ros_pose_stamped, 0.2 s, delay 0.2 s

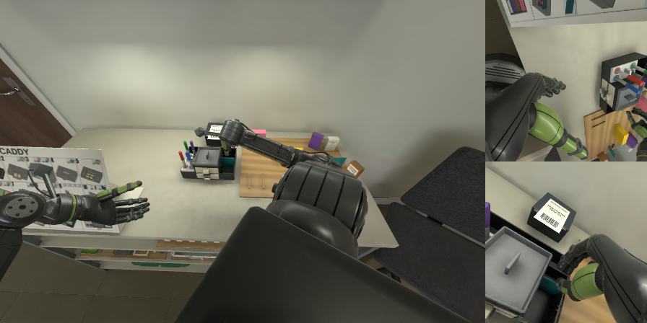R 403 -487 112, 13 0 -99, 50 -87 6, 11, tips 15 34 124, 24 60 125, 6 60 125, -10 41 65, -21 40 58. L 464 -144 183, -43 -88 -20, -28 -8 96, 96, tips 15 12 123, 21 -106 124, 4 -106 125, -13 -107 122, -28 -104 102. Base. Head -58 47. Camera 65 -70 620, 36 -58 -73, -85 -53 0
right_pose: {position: {x: 0.4034, y: -0.4872, z: 0.1118}, orientation: {x: 0.964, y: 0.259, z: 0.064, w: 0.015}}
right_gripper: {position: 0.0108}
right_thumb: {thumb_x: 0.0150, thumb_y: 0.0341, thumb_z: 0.1241}
right_index: {index_x: 0.0242, index_y: 0.0600, index_z: 0.1251}
right_middle: {middle_x: 0.0062, middle_y: 0.0597, middle_z: 0.1247}
right_ring: {ring_x: -0.0097, ring_y: 0.0406, ring_z: 0.0646}
right_little: {little_x: -0.0214, little_y: 0.0397, little_z: 0.0584}
left_pose: {position: {x: 0.4640, y: -0.1443, z: 0.1825}, orientation: {x: 0.730, y: -0.256, z: -0.076, w: 0.630}}
left_gripper: {position: 0.0960}
left_thumb: {thumb_x: 0.0150, thumb_y: 0.0120, thumb_z: 0.1231}
left_index: {index_x: 0.0211, index_y: -0.1057, index_z: 0.1242}
left_middle: {middle_x: 0.0040, middle_y: -0.1062, middle_z: 0.1253}
left_ring: {ring_x: -0.0126, ring_y: -0.1069, ring_z: 0.1215}
left_little: {little_x: -0.0282, little_y: -0.1044, little_z: 0.1022}
base: {forward: 0.0000, left: 0.0000, turn_left: 0.000}
head: {pan: -1.012, tilt: 0.821}

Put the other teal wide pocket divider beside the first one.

right_pose: {position: {x: 0.3889, y: -0.4960, z: 0.1171}, orientation: {x: 0.964, y: 0.260, z: 0.039, w: 0.026}}
right_gripper: {position: 0.0168}
right_thumb: {thumb_x: 0.0147, thumb_y: 0.0310, thumb_z: 0.1242}
right_index: {index_x: 0.0242, index_y: 0.0630, index_z: 0.1251}
right_middle: {middle_x: 0.0062, middle_y: 0.0629, middle_z: 0.1247}
right_ring: {ring_x: -0.0097, ring_y: 0.0405, ring_z: 0.0661}
right_little: {little_x: -0.0214, little_y: 0.0387, little_z: 0.0594}
left_pose: {position: {x: 0.4641, y: -0.1445, z: 0.1824}, orientation: {x: 0.730, y: -0.256, z: -0.076, w: 0.630}}
left_index: {index_x: 0.0211, index_y: -0.1056, index_z: 0.1242}
base: {forward: 0.0001, left: 0.0000, turn_left: 0.000}
